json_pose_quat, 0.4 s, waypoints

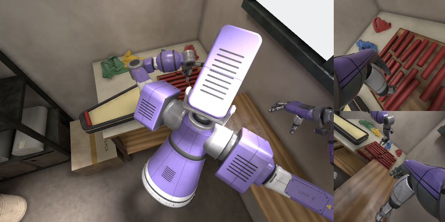R 331 -270 372, 0 0 -100, 47 88 0, 96, tips 15 -12 123, 21 106 124, 4 106 125, -13 107 122. L 450 269 167, -23 -16 -96, -79 -54 28, 17, tips 15 -24 124, 15 -70 126, 7 -43 74, -10 -40 66. Base. Camera -229 -63 1006, 41 30 -86, 60 -80 0
{"right": {"position": [0.331, -0.270, 0.372], "rotation": [0.002, -0.241, -0.971, 0.001], "gripper": 0.096, "thumb": [0.015, -0.012, 0.123], "index": [0.021, 0.106, 0.124], "middle": [0.004, 0.106, 0.125], "ring": [-0.013, 0.107, 0.122]}, "left": {"position": [0.450, 0.269, 0.167], "rotation": [0.123, 0.876, -0.462, -0.065], "gripper": 0.017, "thumb": [0.015, -0.024, 0.124], "index": [0.015, -0.070, 0.126], "middle": [0.007, -0.043, 0.074], "ring": [-0.010, -0.040, 0.066]}, "base": [0.000, 0.000, 0.000]}

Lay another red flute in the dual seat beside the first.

{"right": {"rotation": [0.002, -0.240, -0.971, 0.001]}, "left": {"position": [0.493, 0.116, 0.147], "rotation": [0.119, 0.932, -0.341, -0.044], "thumb": [0.015, -0.025, 0.124]}}
